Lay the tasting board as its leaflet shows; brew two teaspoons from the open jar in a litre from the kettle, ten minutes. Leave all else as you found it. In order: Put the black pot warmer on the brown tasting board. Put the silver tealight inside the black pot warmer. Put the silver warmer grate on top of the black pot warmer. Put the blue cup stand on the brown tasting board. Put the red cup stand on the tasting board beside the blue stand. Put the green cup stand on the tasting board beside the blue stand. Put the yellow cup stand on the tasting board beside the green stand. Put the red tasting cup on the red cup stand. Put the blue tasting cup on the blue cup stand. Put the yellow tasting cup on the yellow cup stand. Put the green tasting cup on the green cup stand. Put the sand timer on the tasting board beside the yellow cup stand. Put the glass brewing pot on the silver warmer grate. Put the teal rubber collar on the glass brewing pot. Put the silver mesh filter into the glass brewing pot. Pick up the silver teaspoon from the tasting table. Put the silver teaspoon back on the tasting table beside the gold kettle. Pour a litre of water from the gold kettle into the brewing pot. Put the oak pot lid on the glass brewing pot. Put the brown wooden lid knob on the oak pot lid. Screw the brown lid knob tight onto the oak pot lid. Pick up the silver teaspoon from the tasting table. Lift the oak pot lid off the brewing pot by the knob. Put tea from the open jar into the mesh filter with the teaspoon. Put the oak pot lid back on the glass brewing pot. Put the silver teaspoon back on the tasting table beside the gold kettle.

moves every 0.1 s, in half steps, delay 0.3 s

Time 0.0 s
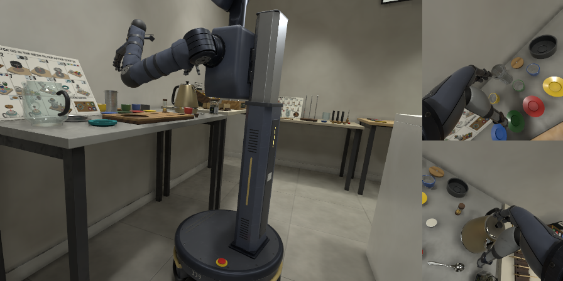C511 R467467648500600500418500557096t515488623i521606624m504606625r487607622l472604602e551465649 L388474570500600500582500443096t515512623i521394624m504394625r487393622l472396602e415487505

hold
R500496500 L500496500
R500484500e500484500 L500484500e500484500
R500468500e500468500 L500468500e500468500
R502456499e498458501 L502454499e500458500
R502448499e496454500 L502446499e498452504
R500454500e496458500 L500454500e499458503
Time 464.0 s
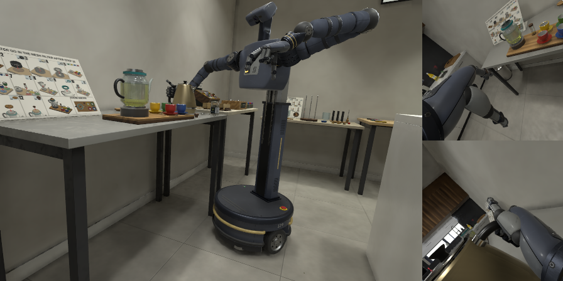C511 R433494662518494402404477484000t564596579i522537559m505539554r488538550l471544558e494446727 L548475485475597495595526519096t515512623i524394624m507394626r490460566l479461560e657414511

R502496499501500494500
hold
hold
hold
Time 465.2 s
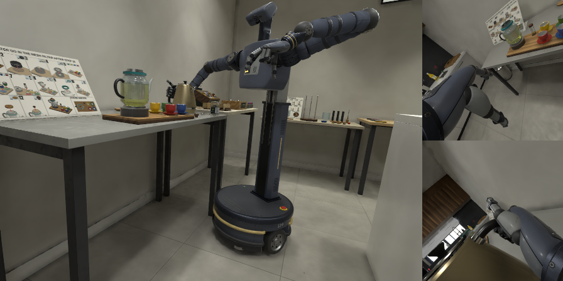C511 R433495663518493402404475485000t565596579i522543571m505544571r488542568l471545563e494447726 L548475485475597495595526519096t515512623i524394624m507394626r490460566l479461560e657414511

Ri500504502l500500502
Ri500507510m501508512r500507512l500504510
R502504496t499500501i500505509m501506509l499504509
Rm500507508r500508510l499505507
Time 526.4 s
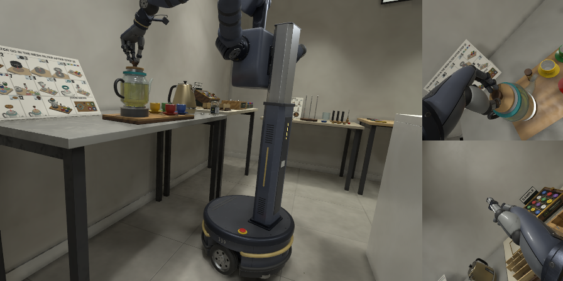C511 R579442735413491451454477586000t564596580i523580605m505584611r487579606l468568591e648415673 L417469507499600501578502438018t515471624i524438626m506437626r490460563l479461557e508405462

L497510499500610500500
L497510499498610501500
L497510499497608499500
L497510499497608499500
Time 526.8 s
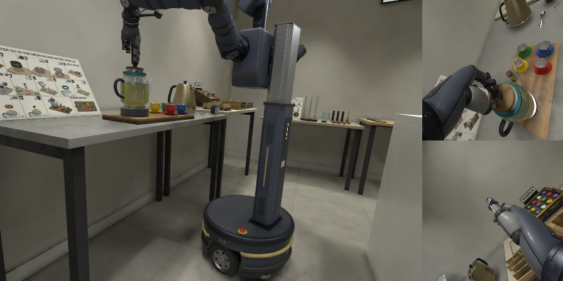C511 R579442735413491451454477586000t564596580i523580605m505584611r487579606l468568591e648415673 L417469507499600502508502400018t515471624i524438626m506437626r490460562l478461556e490425459

L497508499497596499500
L497504499499554498500
L497502499t500495499i499504499m500502499
L499502498499498498500t500499500i500501500m500501500
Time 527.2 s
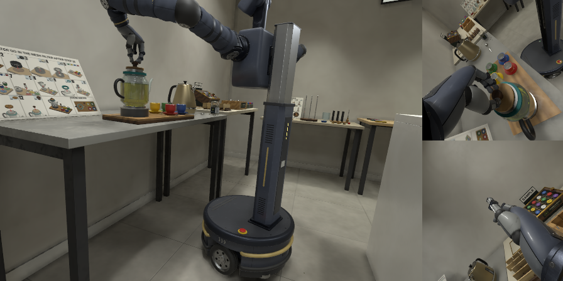C511 R579442735413491451454477586000t564596580i523580605m505584611r487579606l468568591e648415673 L417469507499600502435500424018t516471624i524438626m506438626r490460562l478461556e471435467

L499502498498490501500t500501500i500499500m500499500
L497504499498476501500t500503500i500497500m500497500
L499504498499460498500t500504500i500496500m500496500
L499502498501434497500t500506500i500493500m500493500
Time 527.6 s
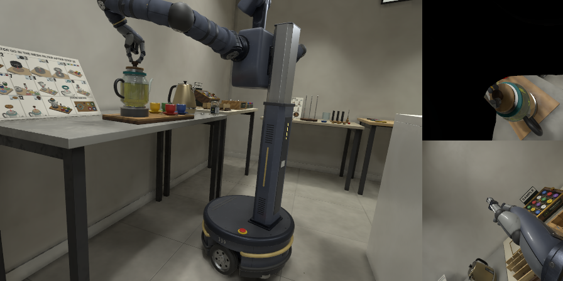C511 R578442735413492451454477586000t564596580i523580605m505584611r487579606l468568591e648415673 L417469507499600502432501426019t516471624i524437626m506437626r490460562l478461556e470436468

L502500499502414499500t500514500i499485499m500486500r500500502l500500502
L502498499501408502500t500510500i500488499
L502498499501406502500
L500498500502406499500i500499500r500500502l501500501
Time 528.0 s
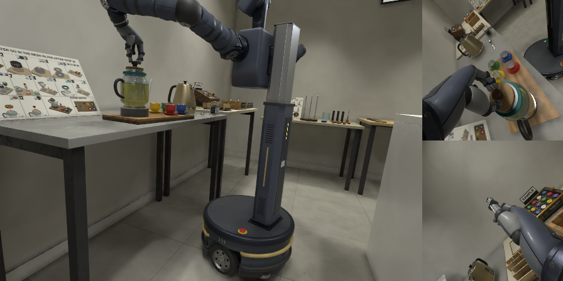C511 R578442735413492451454477586000t564596580i523580605m505584611r487579606l468568591e648415673 L417469507500600501473501404035t515479625i524428626m506429626r490460563l478461557e480430462

L500500500502406499500l501500501
L500500500500406500500
L502498499501406502500e565412521
L501498502501410502500
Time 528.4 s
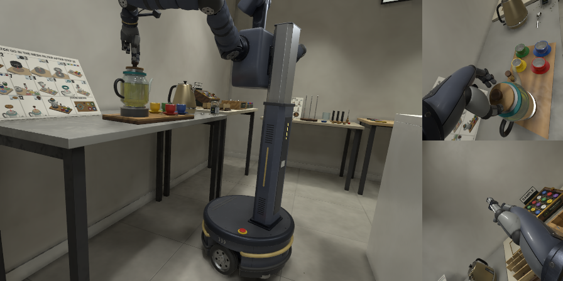C511 R578442735413492451454477586000t564596580i523580605m505584611r487579606l468568591e648415673 L417469507500600501533501406049t515485624i524421625m506421626r490460565l478461559e494423459

L501498502501420502500
L499498503501452502500
L499500503500484500500
hold
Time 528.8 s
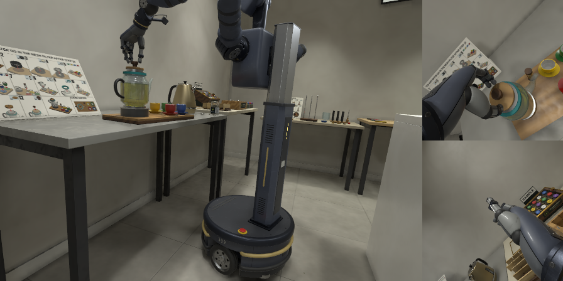C511 R578442735413491451454477586000t564596580i523580605m505584611r487579606l468568591e648415673 L417469507500600501589501455049t515485624i524422625m506421626r490460566l479461559e508398466

hold
hold
hold
hold
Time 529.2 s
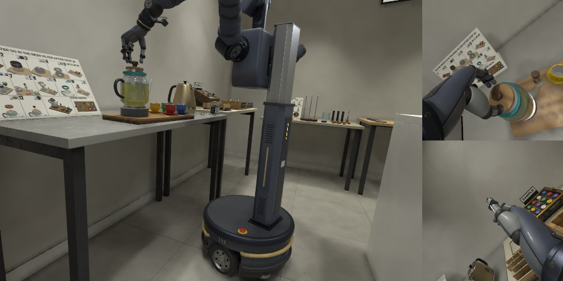C511 R578442735413492451454477586000t564596580i523580605m505584611r487579606l468568591e648415673 L417469507500600501592501461049t515485624i524422625m506421626r490460566l479461559e508394469

L500500500
L500500500
hold
hold
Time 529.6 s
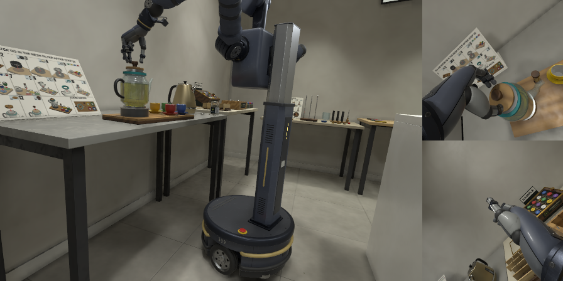C511 R578442735413492451454477586000t564596580i523580605m505584611r487579606l468568591e648415673 L417469507500600501592501461049t515485624i524422625m506421626r490460566l479461559e508394469

hold
L500500500500504500500t500491500i500508500m500509500
L500500500500508500500t500488500i500512500m500512500
L500500500500508500500t500488500i500512500m500513500
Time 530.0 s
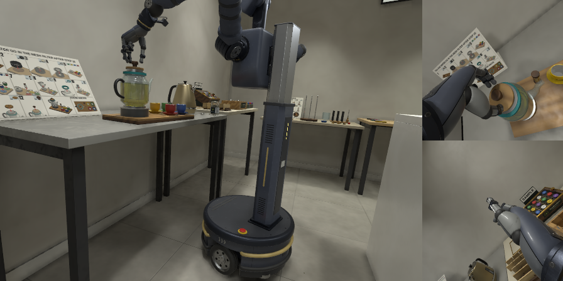C511 R578442735413492451454477586000t564596580i523580605m505584611r487579606l468568591e648415673 L417469508500600501592501461049t515485624i524422625m506421626r490460566l479461559e508394469

L500500500500508500500t500489500i500512500m500513500
L500500500500510500500t500490500i500511500m500508500
L500500500500510500500t499501500i500506500m500501499
L502504499500512500500t500493497i499502498m500505497
